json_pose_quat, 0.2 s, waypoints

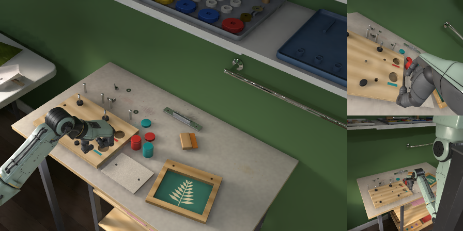R 447 54 80, 4 5 -100, 100 -4 3, 22, tips 22 27 129, 23 83 130, 8 52 90, -13 48 79. Base. Camera 19 -813 1148, 48 54 -69, 77 -63 5
{"arm": {"position": [0.447, 0.054, 0.080], "rotation": [0.005, -0.719, -0.694, -0.030], "gripper": 0.022, "thumb": [0.022, 0.027, 0.129], "index": [0.023, 0.083, 0.130], "middle": [0.008, 0.052, 0.090], "ring": [-0.013, 0.048, 0.079]}, "base": [0.000, 0.000, 0.000]}

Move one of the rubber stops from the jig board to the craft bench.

{"arm": {"position": [0.447, 0.055, 0.080], "rotation": [0.006, -0.719, -0.695, -0.030], "gripper": 0.016, "thumb": [0.022, 0.029, 0.129], "index": [0.023, 0.080, 0.130]}}
